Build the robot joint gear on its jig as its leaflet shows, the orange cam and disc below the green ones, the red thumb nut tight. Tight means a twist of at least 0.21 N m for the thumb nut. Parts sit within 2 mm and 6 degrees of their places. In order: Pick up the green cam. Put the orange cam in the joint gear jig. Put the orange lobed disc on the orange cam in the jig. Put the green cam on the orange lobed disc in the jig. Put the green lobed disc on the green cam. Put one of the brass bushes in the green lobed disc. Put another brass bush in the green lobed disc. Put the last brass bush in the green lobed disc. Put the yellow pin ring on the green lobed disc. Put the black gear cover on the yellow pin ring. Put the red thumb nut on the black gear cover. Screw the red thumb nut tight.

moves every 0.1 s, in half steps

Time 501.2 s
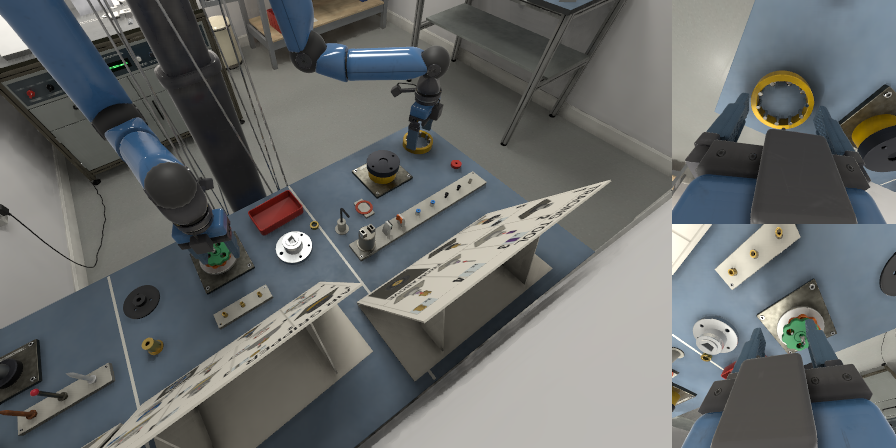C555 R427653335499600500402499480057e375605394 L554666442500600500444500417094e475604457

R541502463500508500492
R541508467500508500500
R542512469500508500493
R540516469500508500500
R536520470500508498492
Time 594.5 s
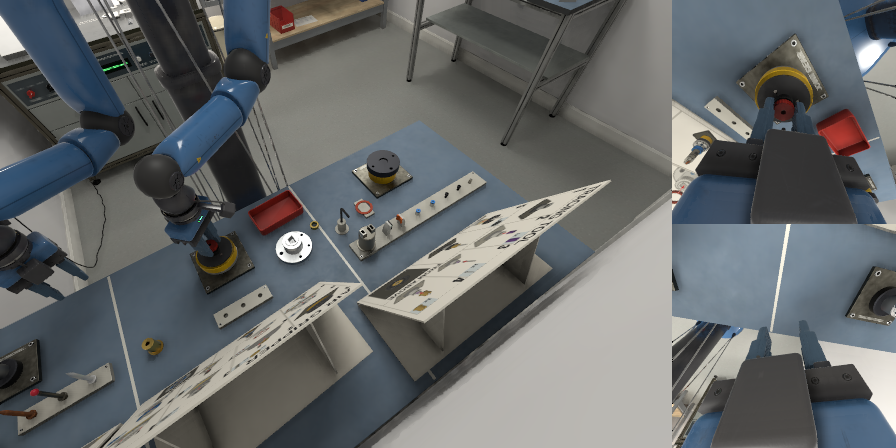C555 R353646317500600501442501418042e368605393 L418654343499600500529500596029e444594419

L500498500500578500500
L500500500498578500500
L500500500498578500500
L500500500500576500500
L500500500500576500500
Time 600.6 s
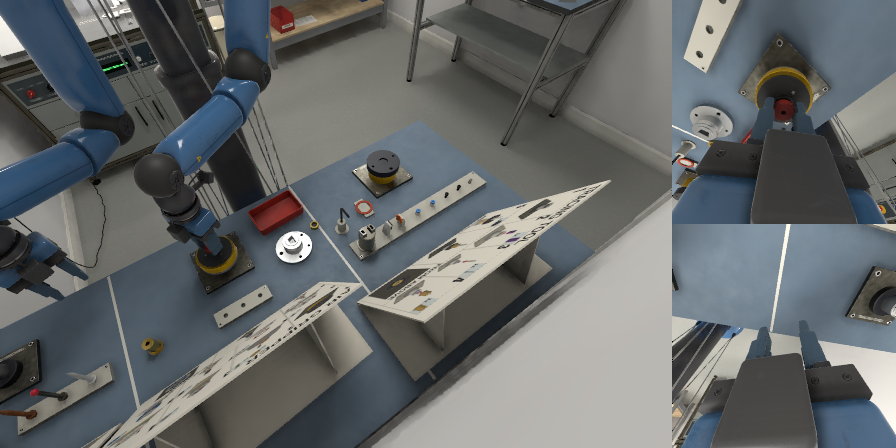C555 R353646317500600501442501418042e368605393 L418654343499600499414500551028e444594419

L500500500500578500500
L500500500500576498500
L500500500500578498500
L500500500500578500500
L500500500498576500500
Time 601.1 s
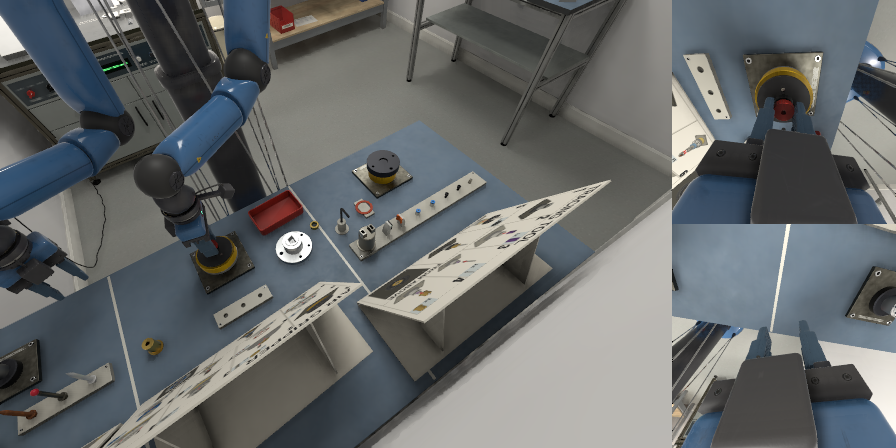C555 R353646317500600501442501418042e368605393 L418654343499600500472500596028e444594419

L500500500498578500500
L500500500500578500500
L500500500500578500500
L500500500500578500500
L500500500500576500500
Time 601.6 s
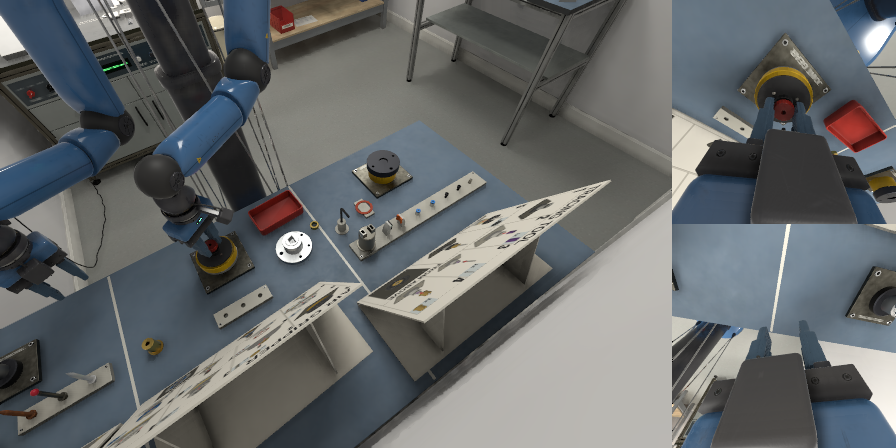C555 R353646317500600501442501418042e368605393 L418654343499600500538500592028e444594418

L500500500500576500500
L500500500500578500500
L500500500500578500500
L500500500500578500500
L500500500500562500500
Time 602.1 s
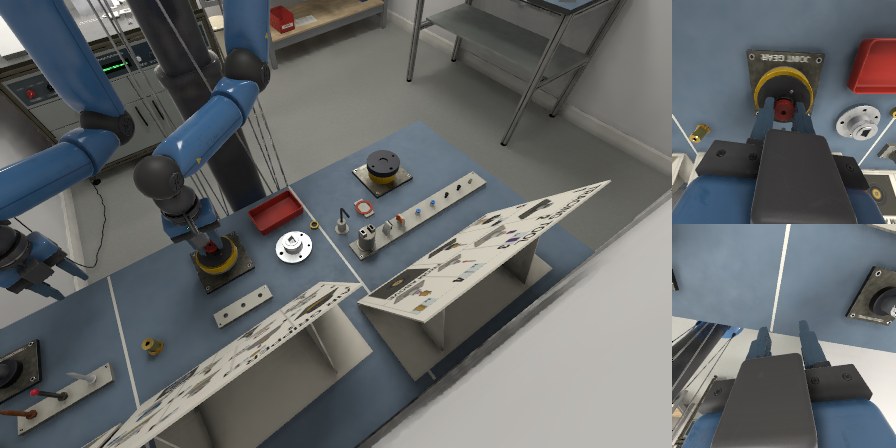C555 R353646317500600501442501418042e368605393 L418654343499600501594500535028e444594418

L500500500500530500500
L500500500500508500500
hold
hold
L500500500500500500516
hold
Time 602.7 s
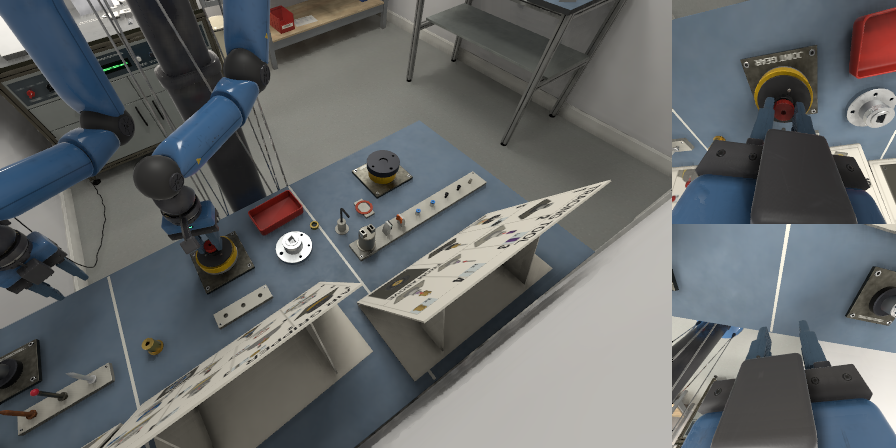C555 R353646317500600501442501418042e368605393 L418654343499600501598501522028e444594418

hold
hold
hold
hold
hold
L500498500500480500500
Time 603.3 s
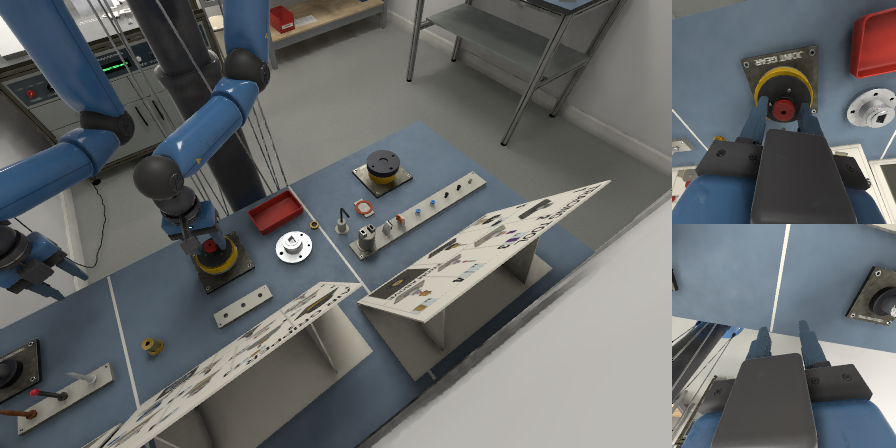C555 R353646317500600501442501418042e368605393 L418654343499600501597501524044e444594418

L500500500500436500500
L500500500500404500500
L500500502500396500500
L500498500500396500500
L500498500500394500500
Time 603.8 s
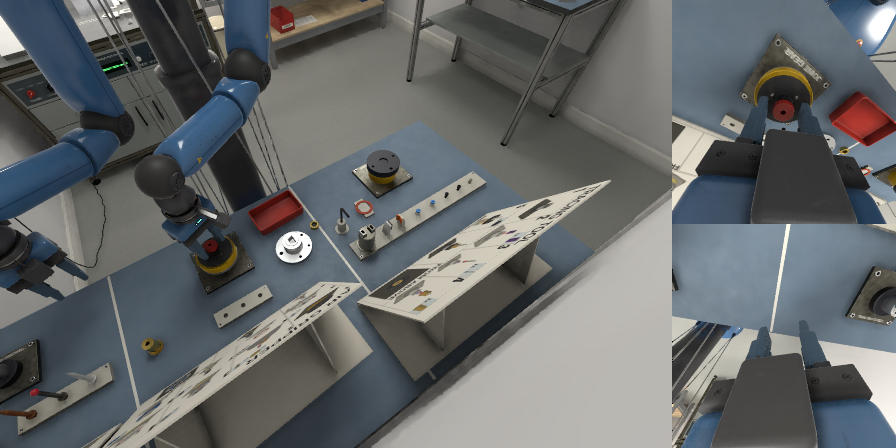C555 R353646317500600501442501418042e368605393 L418654343499600500541501591044e444594419

L500500500500394500500
L500500500500394502500
L500498498500394502500
L500500498500394500500
L500500500500394500500
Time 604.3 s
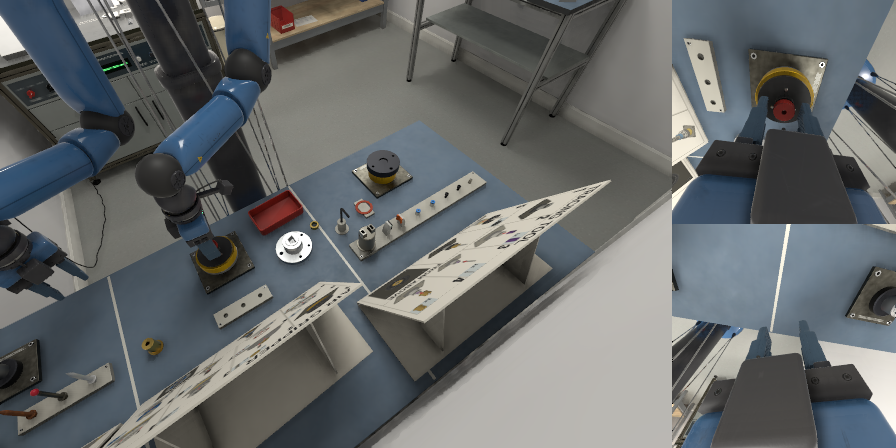C555 R353646317500600501442501418042e368605393 L418654343499600498443501582044e444594419

L500500502500394500500
L500500500500394500500
L500500500500396500500
L500498500500396502500
L502498502500402502500
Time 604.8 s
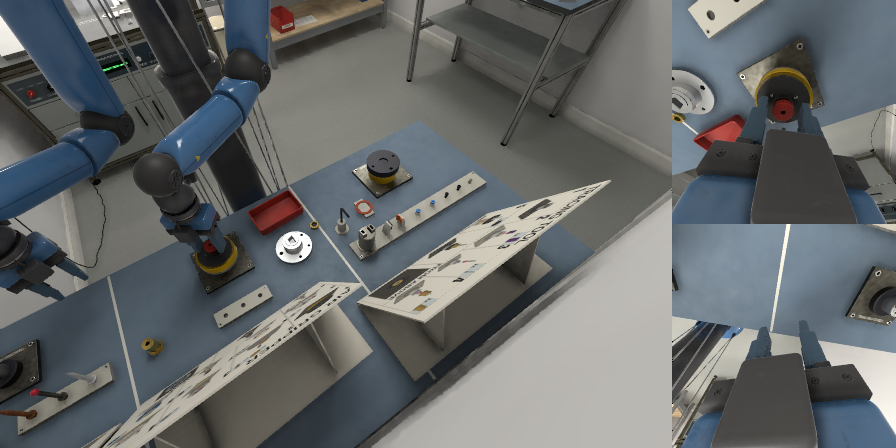C555 R353646317500600501442501418042e368605393 L418654343500600498400500496044e444594419

L502500502502438500500
hold
L500500500500498500500
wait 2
L500498500500500500494
hold
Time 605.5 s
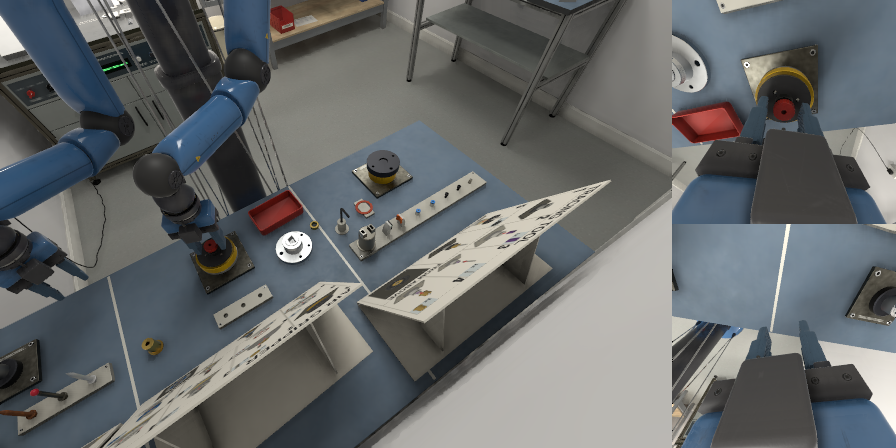C555 R353646317500600501442501418042e368605393 L418654343501600499402500478044e444594419

hold
L500500500500500500494
L500500500500500500494
L500500500500500500494
L500500500500500500494
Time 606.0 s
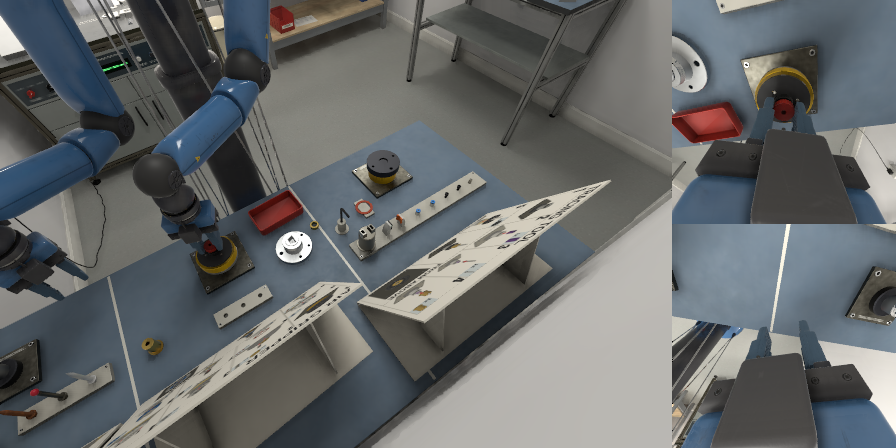C555 R353646317500600501442501418042e368605393 L418654343501600499402500478029e444594419

L500500500500500500494
hold
L500500500500500500494
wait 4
L500500500500518500500
L500500500500550500500
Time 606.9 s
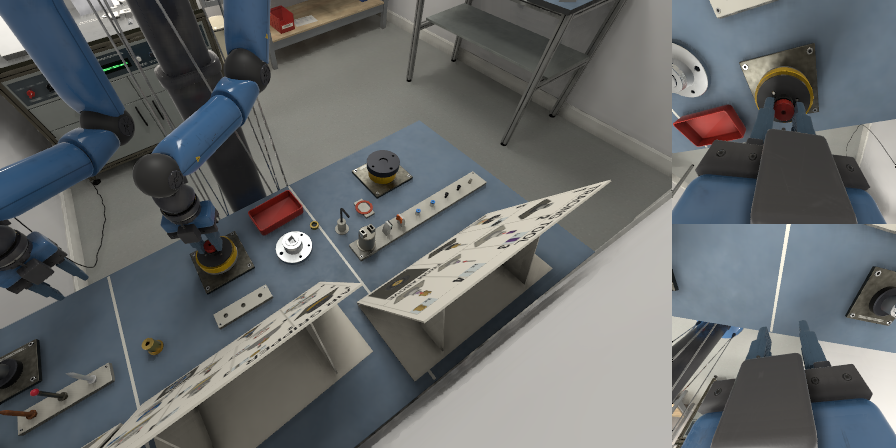C555 R353646317500600501442501418042e368605393 L418654343501600499401500489028e444594419

L500500500500572500500
L500500500500576500500
L500500500500576500500
L500500500498578500500
L500500500498578500500
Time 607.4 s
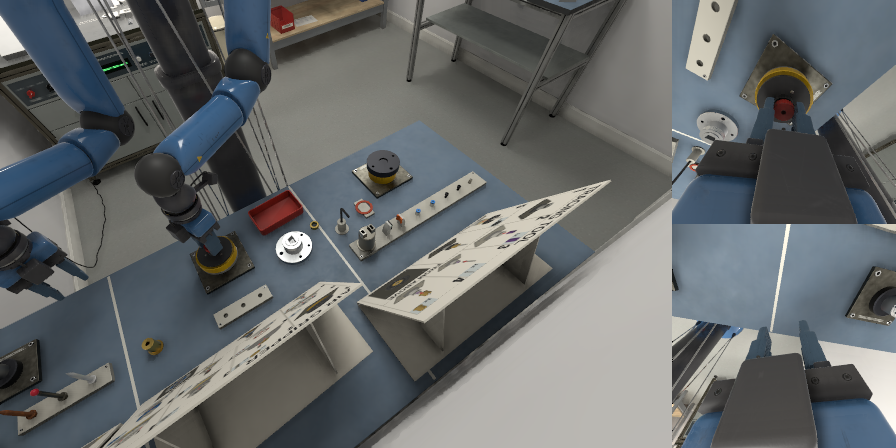C555 R353646317500600501442501418042e368605393 L418654343499600498419501559028e444594419

L500500500500576500500
L500500500500576500500
L500500500500578498500
L500500500500578498500
L500500500500578500500
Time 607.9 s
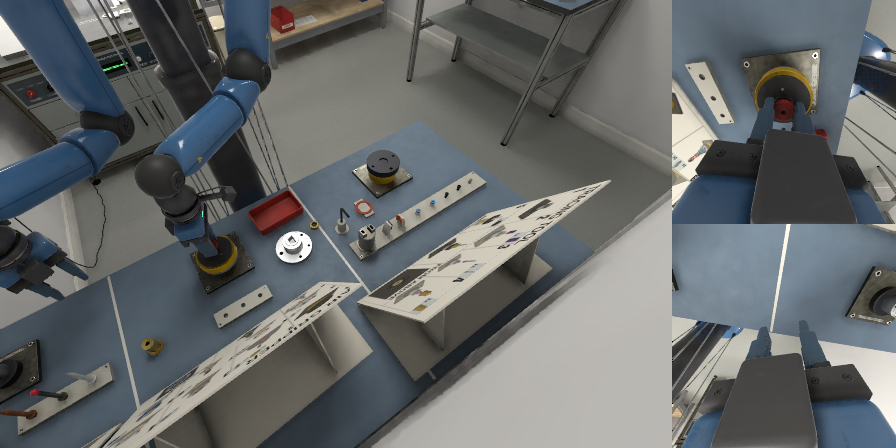C555 R353646317500600501442501418042e368605393 L418655343499600499474501596028e444594419

L500500500500578500500
L500500500500576500500
L500500500500576500500
L500500500500578500500
L500500500500578500500
